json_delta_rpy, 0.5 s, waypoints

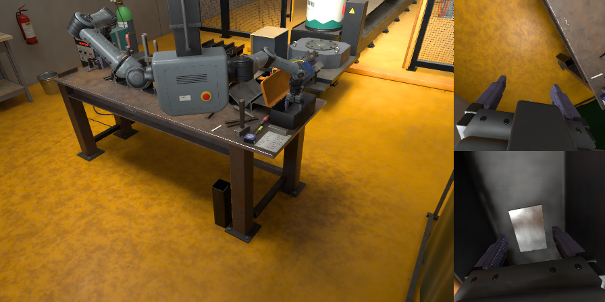R 448 -646 46, 0 0 -100, -67 -74 0, 91. L 459 456 447, 0 0 -100, 0 -100 0, 94. Base. Camera -1461 -20 1116, 81 -7 -58, -12 -99 -4

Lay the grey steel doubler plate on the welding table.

{"right": {"position": {"x": 0.4, "y": -0.3, "z": -28.8}, "grip": 0.91}, "left": {"position": {"x": 0.2, "y": -0.2, "z": 0.1}}, "base": {"forward": -0.1, "left": -0.1, "turn_left": 0.0}}
